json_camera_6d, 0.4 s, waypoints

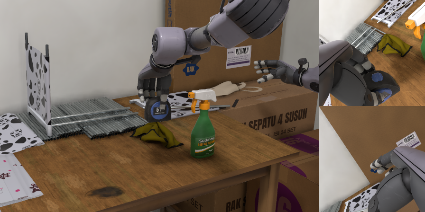R 366 -123 1703, -96 19 22, 8 -56 83, 96, tips 15 -12 123, 26 105 124, 5 106 125, -16 106 122, -40 102 103. L 0 -7 1305, -1 94 33, 31 32 -90, 26, tips 15 -24 124, 22 -64 125, 5 -64 124, -12 -63 121, -31 -61 110. Base. Camera 655, 1 -94 -33
{"right": {"position": [0.366, -0.123, 1.703], "rotation": [-0.274, -0.810, -0.518, 0.079, -0.556, 0.827], "gripper": 0.096, "thumb": [0.015, -0.012, 0.123], "index": [0.026, 0.105, 0.124], "middle": [0.005, 0.106, 0.125], "ring": [-0.016, 0.106, 0.122], "little": [-0.040, 0.102, 0.103]}, "left": {"position": [0.000, -0.007, 1.305], "rotation": [0.951, -0.087, 0.295, 0.308, 0.316, -0.897], "gripper": 0.026, "thumb": [0.015, -0.024, 0.124], "index": [0.022, -0.064, 0.125], "middle": [0.005, -0.064, 0.124], "ring": [-0.012, -0.063, 0.121], "little": [-0.031, -0.061, 0.110]}, "base": [0.000, 0.000, 0.000]}

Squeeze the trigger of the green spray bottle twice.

{"right": {"position": [0.366, -0.123, 1.703], "rotation": [-0.275, -0.808, -0.521, 0.074, -0.558, 0.826], "gripper": 0.096, "thumb": [0.015, -0.012, 0.123], "index": [0.026, 0.105, 0.124], "middle": [0.005, 0.106, 0.125], "ring": [-0.016, 0.106, 0.122], "little": [-0.040, 0.102, 0.103]}, "left": {"position": [0.002, -0.011, 1.305], "rotation": [0.952, -0.097, 0.291, 0.306, 0.320, -0.897], "gripper": 0.011, "thumb": [0.019, -0.062, 0.108], "index": [0.020, -0.042, 0.116], "middle": [0.005, -0.054, 0.120], "ring": [-0.011, -0.057, 0.120], "little": [-0.031, -0.062, 0.110]}, "base": [0.000, 0.000, 0.000]}
